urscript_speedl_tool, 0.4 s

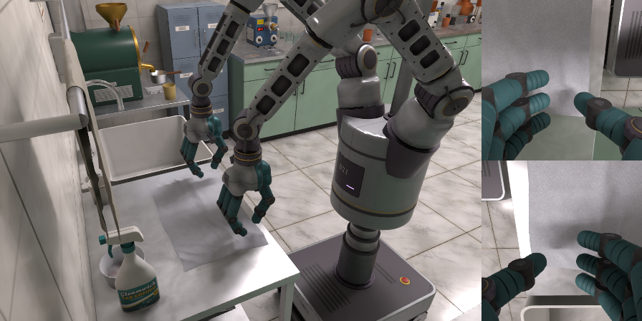R -151 764 1222, 0 100 1, -91 0 -42, 44, tips 0 -38 232, 37 35 234, 0 35 234, -37 35 234. L 18 764 882, 0 100 0, 91 1 42, 36, tips 0 33 232, 37 -31 235, 0 -30 235, -37 -31 235. Camera 1695, 0 52 86, 100 0 0

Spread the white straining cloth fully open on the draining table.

speedl(in_tool([-0.001, 0.162, -0.069, 0.00, 0.00, 0.00]), a=5) # right
rq_move(197) # right
set_thumb([0.000, 0.000, 0.000]) # right
set_index([0.000, 0.000, 0.000]) # right
set_middle([0.000, 0.000, 0.000]) # right
set_ring([0.000, 0.000, 0.000]) # right
speedl(in_tool([-0.004, -0.178, -0.068, 0.00, 0.00, 0.00]), a=5) # left
rq_move(197) # left
set_thumb([0.000, 0.000, 0.000]) # left
set_index([0.000, 0.000, 0.000]) # left
set_middle([0.000, 0.000, 0.000]) # left
set_ring([0.000, 0.000, 0.000]) # left
